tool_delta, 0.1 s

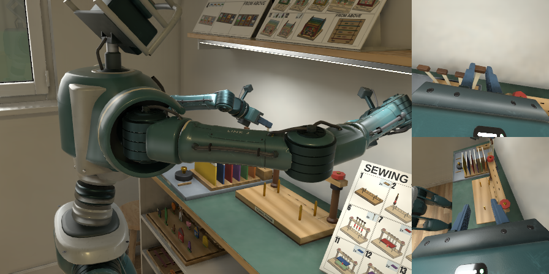R 346 315 971, -37 60 71, 88 -1 47, 47. L 236 385 1417, 78 48 40, 46 0 -89, 25. Base. Camera 615, 1 30 95, 100 -2 0

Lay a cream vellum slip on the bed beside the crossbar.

L509509500500500500475 B500500500
